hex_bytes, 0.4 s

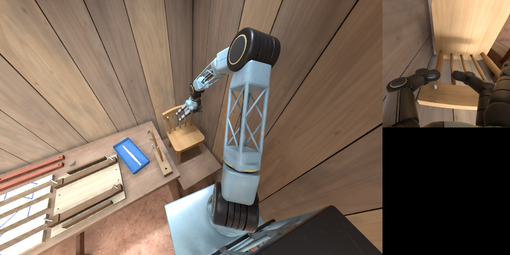R 4 701 818, -12 97 22, -88 0 -48, 24, tips 0 -25 158, 30 125 157, 0 23 160, -30 125 157. Camera 1162, 0 73 68, 100 0 0

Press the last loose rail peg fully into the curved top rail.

7A180B823800800800D65800800800800800800800800800800800800
